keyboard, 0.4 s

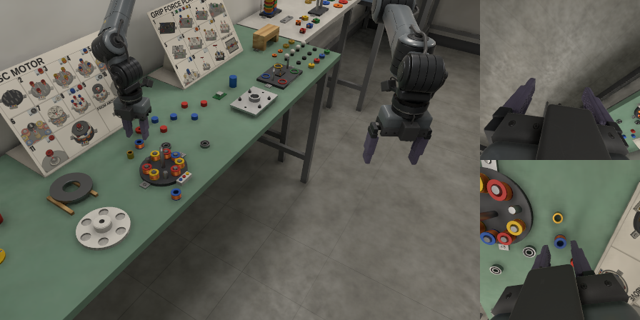R -296 735 970, 0 100 0, -98 0 22, 42. L 354 560 674, 0 100 0, -100 0 0, 94. Base. Camera 788, 2 65 76, 100 -3 0

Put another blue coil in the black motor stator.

R> f9
